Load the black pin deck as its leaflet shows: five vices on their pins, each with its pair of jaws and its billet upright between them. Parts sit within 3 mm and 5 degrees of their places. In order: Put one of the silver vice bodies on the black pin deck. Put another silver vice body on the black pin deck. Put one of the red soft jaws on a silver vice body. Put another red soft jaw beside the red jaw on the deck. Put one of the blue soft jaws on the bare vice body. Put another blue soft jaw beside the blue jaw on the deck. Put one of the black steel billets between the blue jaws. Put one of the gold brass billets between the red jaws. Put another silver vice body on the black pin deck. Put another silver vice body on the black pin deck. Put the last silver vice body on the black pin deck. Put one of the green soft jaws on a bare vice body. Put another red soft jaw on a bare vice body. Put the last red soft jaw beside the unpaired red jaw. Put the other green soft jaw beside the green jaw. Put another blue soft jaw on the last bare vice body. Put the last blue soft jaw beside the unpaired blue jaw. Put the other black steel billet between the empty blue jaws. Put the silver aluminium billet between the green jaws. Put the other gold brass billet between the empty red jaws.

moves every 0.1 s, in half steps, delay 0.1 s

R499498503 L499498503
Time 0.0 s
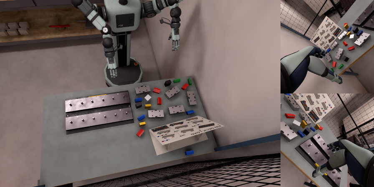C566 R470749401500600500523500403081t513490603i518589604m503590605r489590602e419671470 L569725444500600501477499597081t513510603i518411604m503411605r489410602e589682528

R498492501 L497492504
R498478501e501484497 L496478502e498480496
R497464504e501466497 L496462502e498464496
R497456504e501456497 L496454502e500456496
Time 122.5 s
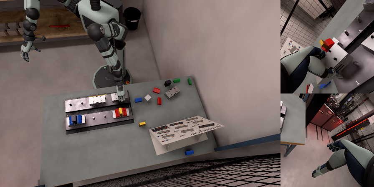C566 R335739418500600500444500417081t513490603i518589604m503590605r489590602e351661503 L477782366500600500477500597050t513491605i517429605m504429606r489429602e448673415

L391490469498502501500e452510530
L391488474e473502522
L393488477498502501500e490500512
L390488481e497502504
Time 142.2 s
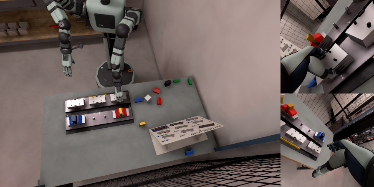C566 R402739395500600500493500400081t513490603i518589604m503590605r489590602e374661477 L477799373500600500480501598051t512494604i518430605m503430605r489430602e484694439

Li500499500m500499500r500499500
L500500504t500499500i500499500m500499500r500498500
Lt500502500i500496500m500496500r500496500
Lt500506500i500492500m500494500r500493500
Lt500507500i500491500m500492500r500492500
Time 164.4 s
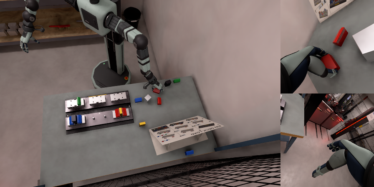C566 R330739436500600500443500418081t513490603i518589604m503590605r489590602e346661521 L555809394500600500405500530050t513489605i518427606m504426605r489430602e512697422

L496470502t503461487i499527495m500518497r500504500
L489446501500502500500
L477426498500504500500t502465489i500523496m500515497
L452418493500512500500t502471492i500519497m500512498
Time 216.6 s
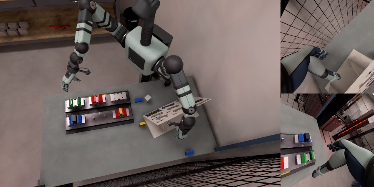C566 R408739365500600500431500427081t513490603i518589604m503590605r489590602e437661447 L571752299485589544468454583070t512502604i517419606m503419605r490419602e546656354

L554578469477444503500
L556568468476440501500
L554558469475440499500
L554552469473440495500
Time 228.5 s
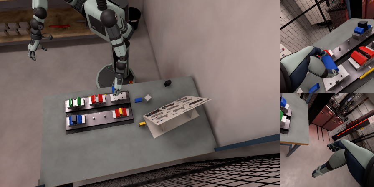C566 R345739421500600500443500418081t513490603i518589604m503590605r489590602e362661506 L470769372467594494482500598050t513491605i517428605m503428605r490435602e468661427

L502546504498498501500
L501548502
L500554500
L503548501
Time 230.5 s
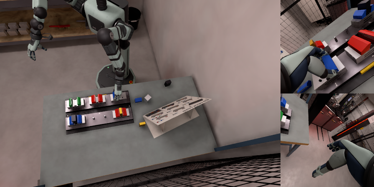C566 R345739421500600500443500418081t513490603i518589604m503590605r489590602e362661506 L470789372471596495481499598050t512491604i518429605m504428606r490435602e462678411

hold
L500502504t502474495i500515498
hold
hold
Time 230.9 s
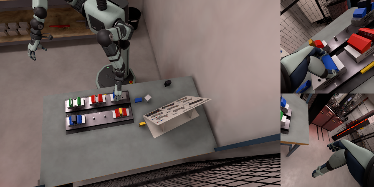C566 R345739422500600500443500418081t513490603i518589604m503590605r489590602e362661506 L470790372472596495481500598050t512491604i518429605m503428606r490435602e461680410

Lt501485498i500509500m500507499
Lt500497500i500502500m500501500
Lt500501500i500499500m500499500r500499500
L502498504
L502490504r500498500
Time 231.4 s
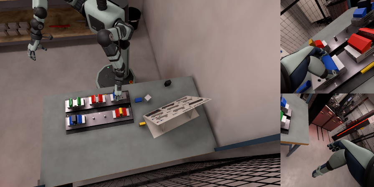C566 R345739421500600500443500418081t513490603i518589604m503590605r489590602e362661506 L470790372472596495481500598053t512493604i518428605m503427606r490435602e461680410

L502476504t501500500i500499500m500499500r500498500
L506456504500504500500t500503500i500496500m500496500r500496500
L513442503500512496500t500509500i500492500m500492500r500490500
L526450503500524491500t500510500i500491500m500491500r500486500
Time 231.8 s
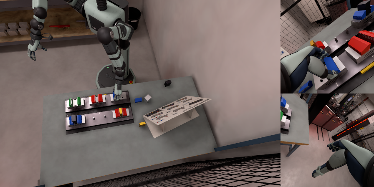C566 R345739421500600500443500418081t513490603i518589604m503590605r489590602e362661506 L471786372471596496482499598056t512494604i518426605m503425606r490433602e463675413

L539470503501538484500t500506500i500495500m500495500
L549492500499548480500i500499500m500499500r499494500
L555506499497556477500i500502500m500502499
L559514502495558476500
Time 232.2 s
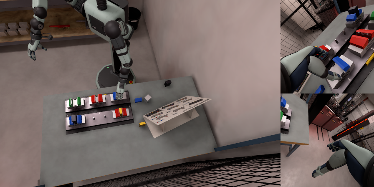C566 R345739422500600500443500418081t513490603i518589604m503590605r489590602e362661506 L478779372481598502506499600072t512503604i518418605m503418606r490420602e475669415

L560514504493558477500m500501500
L559514506489558478500
L559514506485560478500
L559514506483558479500
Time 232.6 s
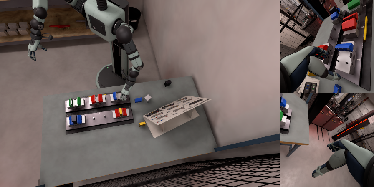C566 R345739421500600500443500418081t513490603i518589604m503590605r489590602e362661506 L491782372499600501547499588070t512502604i518420605m503419605r489419602e490672410

L559514506484558481500
L560516508480558483500
L558520509479558486500
L558530509479556488500
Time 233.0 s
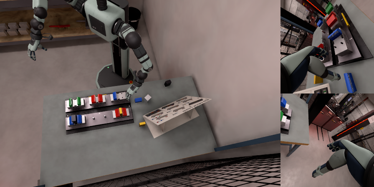C566 R345739421500600500443500418081t513490603i518589604m503590605r489590602e362661506 L504786373510599487579500561070t512502604i518420605m503419606r489419602e502678407

L555540506479552490500
L543550506483540493500
L527554505487526495500
L513544505492514497500
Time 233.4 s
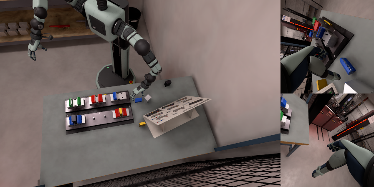C566 R346739421500600500443500418081t513490603i518589604m503590605r489590602e362661506 L515794373508595470596500529070t512503604i518420605m503419606r489419602e515690404

L504528503
L499512503
hold
hold
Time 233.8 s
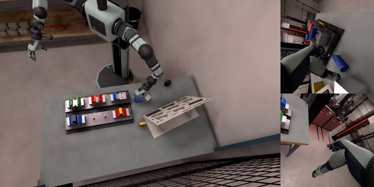C566 R345739421500600500443500418081t513490603i518589604m503590605r489590602e362661506 L517801373507594467597500522070t512502605i518420605m503419606r489419602e519696403

hold
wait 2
L498498505
hold
hold
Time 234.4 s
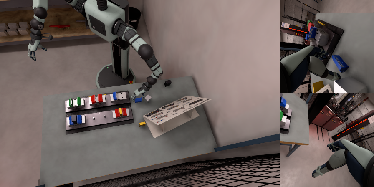C566 R345739421500600500443500418081t513490603i518589604m503590605r489590602e362661506 L516801373507594467597500523070t512502605i518420605m503419606r489419602e519696403

L499496503
hold
L499500503
L499508503500498500500
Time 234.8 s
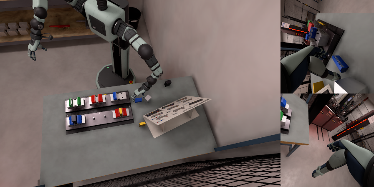C566 R345739421500600500443500418081t513490603i518589604m503590605r489590602e362661506 L516801373507594467597500523070t512502605i518420605m503419606r489419602e519696403

L500516500
L500528500500498500500
L499538503t500499500i500502500m500501500r500502500
L499532503t500495500i500505500m500505500r500505500
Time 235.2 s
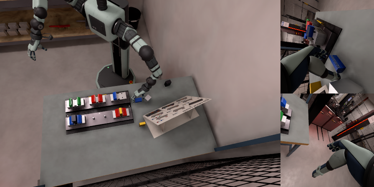C566 R345739421500600500443500418081t513490603i518589604m503590605r489590602e362661506 L516806373508594467597500524070t512502605i518420605m503419606r489419602e521699403

L499520503t500492500i500509500m500508500r500509500
L499508503t500489500i500510500m500511500r500510500
Lt500490500i500505500m500505500r500505500
L499498503t500499500i500505500m500505500r500505500
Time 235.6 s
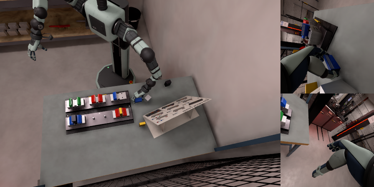C566 R345739421500600500443500418081t513490603i518589604m503590605r489590602e362661506 L516810373508594467597500524054t512495605i518429605m503428606r489429602e523703403

Lt501493500m500502499r500505500
Lt501477497i499514499m500507499
L499496503t503460490i499521496m500511497
L499486503t503457487i499524495m500513497
L499470503t504457487i500527495m500515497r500501500
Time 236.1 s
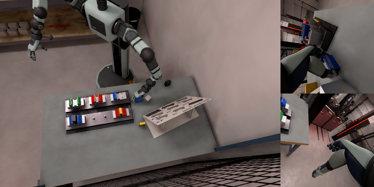C566 R345739421500600500443500418081t513490603i518589604m503590605r489590602e362661506 L516810373508594467597500524050t513492605i517430605m503429605r489434602e523703403

L498444501500498500500t503459487i500527494r500502500
L494420496500494500500t503463490i500524496m501514498
L489410487500484500500t502469493i499520497m501512498r500502500
L485418478500476500500t501477496i499516498m500509499
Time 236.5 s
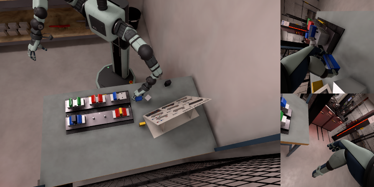C566 R345739421500600500443500418081t513490603i518589604m503590605r489590602e362661506 L516799372509594467597500526050t513491605i518429605m503429605r489435602e518694403

L480440468500470500500t501483498i499512499m500508499
L476462461500464500500t500487499i500510499m500506499
L473480460500460500500t500488499i500509499
L473490464500460500500t500485498i500511499m500507499
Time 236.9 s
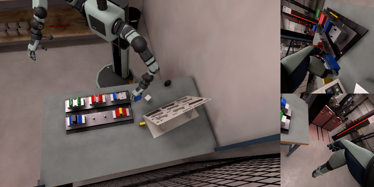C566 R345739421500600500443500418081t513490603i518589604m503590605r489590602e362661506 L512787366516594470589500546051t513493605i517429605m503429606r489437602e508683405

L471494472500460500500t501474496i500515498m500509499
L470494479500462500500t503461490i499523496m500513498
L469492486500462500500t504458487i499525495m500514497
L469492495500460500500t504459488m500515497
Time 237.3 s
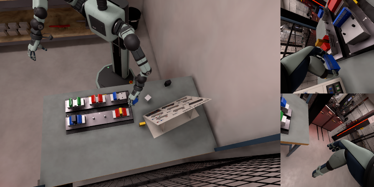C566 R345739421500600500443500418081t513490603i518589604m503590605r489590602e362661506 L507786359523594476572500569050t512493604i518430605m503429606r489437602e497679405

L468494503500460500500t503461489m500514497
L467494505500460500500t502466491i500522496m501513497
L468494512500460500500t501472494i500518497m501510498
L467492519500460500500t501480497i500514499m500508499
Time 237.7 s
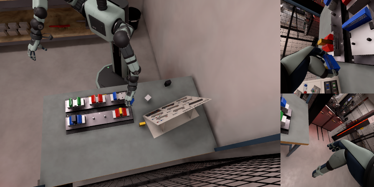C566 R345739421500600500443500418081t513490603i518589604m503590605r489590602e362661506 L500785358529594484549500587050t513492605i517430605m503429606r489437602e482676407

L467494523500460500500t500485498i499511499m500507499
L466494526500460500500t500488499i499509499m500506499
L464494531500458500500t500489499i500508499
L466494535500458500500t501482498i500511499m500507499
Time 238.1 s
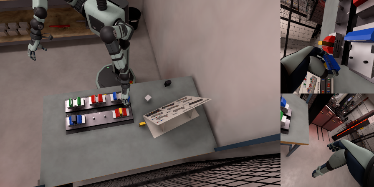C566 R345739421500600500443500418081t513490603i518589604m503590605r489590602e362661506 L493784362533594493522500597051t512493604i517430605m503429606r489437602e464675413

L467494537500460500500t502472495i500516498m500509498
L468496538500464500500t503461490i499522496m500513497
L472498534500468500500i499523496e458506532
L480502528500474500500r500501500e481500516
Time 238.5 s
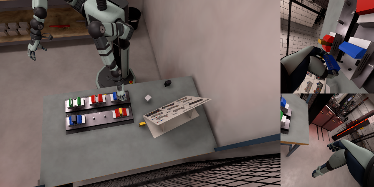C566 R345739421500600500443500418081t513490603i518589604m503590605r489590602e362661506 L486783370534594502494500600050t512493604i518430605m503430605r489437602e448676422

L489510519500484500500t503466492i500521497e492506502
L496516511500492500500t502470494i500519497m500511498
L497512504t502475496i500516498m500509499
Lt501479497i499514499m500508499
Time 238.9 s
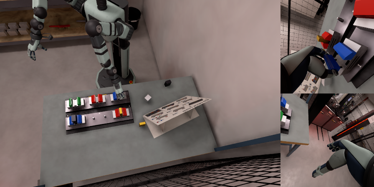C566 R345739421500600500443500418081t513490603i518589604m503590605r489590602e362661506 L483785374533594507481500598050t512492604i518430605m503430605r489437602e445678424

L501498502t501481498i499512499
Lt501483498i499511499m500507499
Lt501481498i500513499m500508499
Lt501475496i500516498m500509498
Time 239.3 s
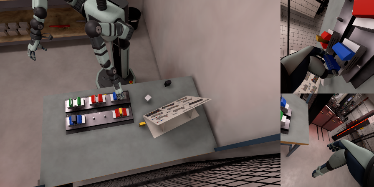C566 R345739421500600500443500418081t513490603i518589604m503590605r489590602e362661506 L483786374534594507481500598051t512493604i517430605m503429606r489437602e445678424

Lt502470494i500519497m501511498
L503500501t502467493i499520497m501512498
hold
Li499519497m500511498
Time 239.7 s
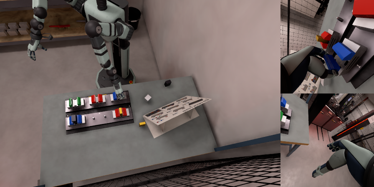C566 R345739421500600500443500418081t513490603i518589604m503590605r489590602e362661506 L483786374533594507481500598050t512493604i518430605m504430605r489437602e445678424

Lt502470494
Lt502472495i500517497m500510498
Lt502474496i500516498
Lt501476496i500515498m500509498
Lt501477497
Li499514499m500508499
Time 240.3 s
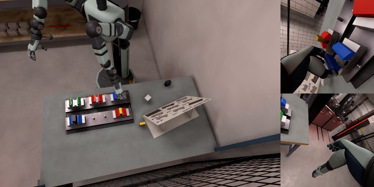C566 R345739421500600500443500418081t513490603i518589604m503590605r489590602e362661506 L483786374533594507481500598050t512493604i518430605m503430605r489437602e445678423

hold
Lt502476497
L503502501499498498500t502473495i500517497m500510498e505502493
L502506499t502469494i500519497m500511498e509504487
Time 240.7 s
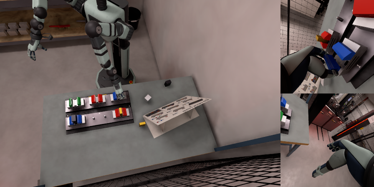C566 R345739421500600500443500418081t513490603i518589604m503590605r489590602e362661506 L483786374534594507481500598051t512493604i518430606m503429606r489437602e445678424

L502510499501498497500t502468493i500520496e508508485
L503512501i499519497e504510485
L502514504500498500500t502469494e500514487
L501514502t502470494i499518497
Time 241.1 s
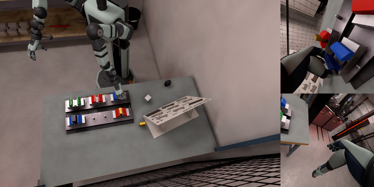C566 R345739421500600500443500418081t513490603i518589604m503590605r489590602e362661506 L483788374535593508480500598050t512493604i518430605m503429606r489437602e447679421

L501512502t502471494
L501508502t502473495i499516497m500510498
L501504502t502475496i500516498m500509498
Lt502476496i500515498
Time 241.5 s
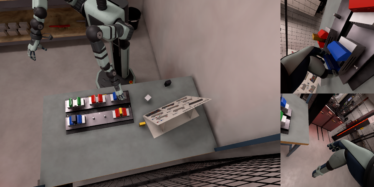C566 R345739421500600500443500418081t513490603i518589604m503590605r489590602e362661506 L483791374535593507479500598050t512493604i517430605m503430606r489437602e446682419

Lt501477497
Li499514499
Lt501487499i500508499m500505499
Lt500499500i500501500m500501500
Lt501500500i500499500m500499500r500499500
Lt500501500i500499500m500499500
Li500499500m500499500r500498500
L501498502i500499500m500499500r500498500
Lt500504500i500496500m500495500r500495500
Lt500508500i500492500m500492500r500489500
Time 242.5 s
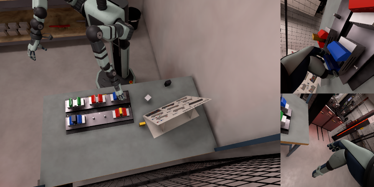C566 R345739421500600500443500418081t513490603i518589604m503590605r489590602e362661506 L483791374535593508479500598055t512496604i518428605m503427605r489435602e446682419

Lt500506500i500494500m500494500r500487500
Lt500502500i500497500m500498500
hold
Lt500498500r500498500
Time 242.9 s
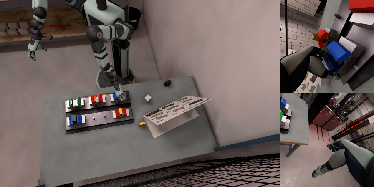C566 R345739421500600500443500418081t513490603i518589604m503590605r489590602e362661506 L483791374535593508479500598068t512501604i518421605m503421605r489423602e446682419

L501492502
L502484504
L507472505500498500500
L515460508500492500500
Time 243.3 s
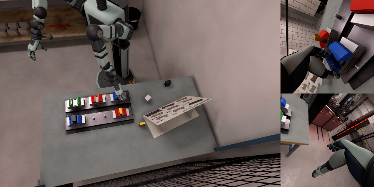C566 R345739421500600500443500418081t513490603i518589604m503590605r489590602e362661506 L483789374535593508479500598066t512500604i518421605m503422605r489422602e446680420

L536460514499482503500t500497500i500503500m501503500r500503500
L565476523497468508500t500495501m501501500
L590494533496456511500t501482500i500510501m500505500
L604506538496448511500t500499500i500502500m500502500
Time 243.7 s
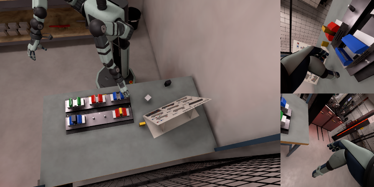C566 R345739422500600500443500418081t513490603i518589604m503590605r489590602e362661506 L493782378530595512462500593060t512497605i518424605m504423605r489424602e452674422

L609512540495446509500t500492500i500506500m500503500
L609514540493444508500t500507500i500497500m500500499
L608512542493444508500i500498500m500499500
L606510543493446508500t500506499m500499500
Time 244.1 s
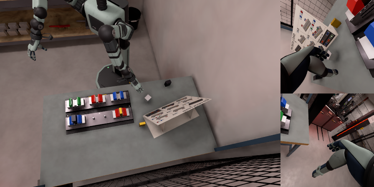C566 R345739421500600500443500418081t513490603i518589604m503590605r489590602e362661506 L515785386517597517429500571052t513492605i518428606m503426605r489424602e465674413

L606510543492446506500
L609512544489444505500
L605512542488446504500
L606512543490446503500
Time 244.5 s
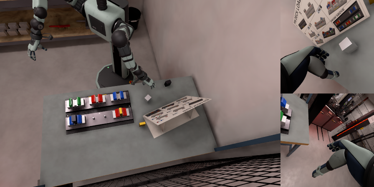C566 R345739421500600500443500418081t513490603i518589604m503590605r489590602e362661506 L537787394505599515407499537058t513496604i518426606m503425605r489424602e482676407

L604510542489446501500
L604510544489446501500
L604510544489446501500
L602510543488448499500
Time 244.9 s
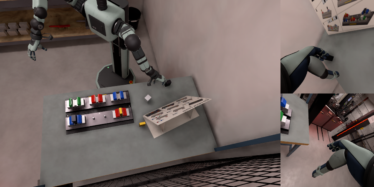C566 R345739421500600500443500418081t513490603i518589604m503590605r489590602e362661506 L559790403499600508400499498058t513496604i518426606m503425605r489424602e500680405

L594510541489450496500
L575512534492458497500
L554514524495470498500
L529516514496484497500
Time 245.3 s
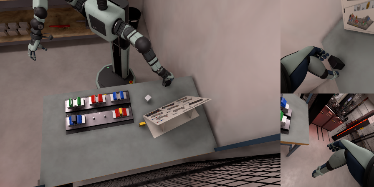C566 R346739421500600500443500418081t513490603i518589604m503590605r489590602e362661506 L577793410499600501406499465058t513496604i518426606m503425605r489424602e514685406

L511514508499494498500
hold
L499502503
hold
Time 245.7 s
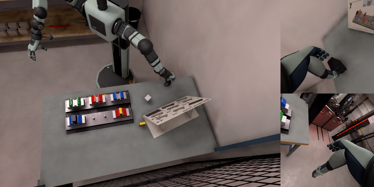C566 R345739421500600500443500418081t513490603i518589604m503590605r489590602e362661506 L580795411500600500408500461058t513496604i518426606m503425605r489424602e518688406

hold
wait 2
L497496504
hold
hold
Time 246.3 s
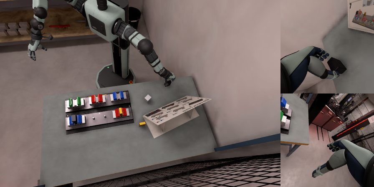C566 R345739421500600500443500418081t513490603i518589604m503590605r489590602e362661506 L580796411500600500408500461058t513496604i518426606m503425605r489424602e518689406

hold
L500504504500498500500
L501512506500496500500
L500522504
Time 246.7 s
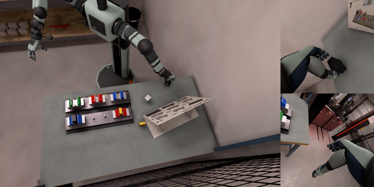C566 R345739421500600500443500418081t513490603i518589604m503590605r489590602e362661506 L580796411500600500408500460058t513496604i518426606m503425605r489424602e518689406

L500530504t500497500m500502500r500501500
L499526503t500494500i500504500m500505500r500505500
L499518503t500490500i500507500m500508500r500508500
L499508503t500489500i500510500m500510500r500511500
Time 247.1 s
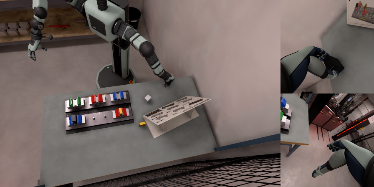C566 R345739421500600500443500418081t513490603i518589604m503590605r489590602e362661506 L580802411500600501409500460052t513493604i518428606m503428605r489427602e521693405

Lt500495500i500510500m500505500r500507500
Lt500502500i500504500m500505500r500505500
Lt500494499i500504499m500502499r500505500
Lt501476495i499512497m500506498
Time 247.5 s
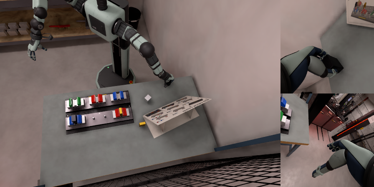C566 R345739421500600500443500418081t513490603i518589604m503590605r489590602e362661506 L580802412500600500408500460042t513489604i518435606m503435605r489437602e521694405

L497496504t503461487i499520495m500510497
L499486503t504459485i499522494m500512497
L498472501t504460484i500525493m500514496
L490450494497506499500m501516496r500502500
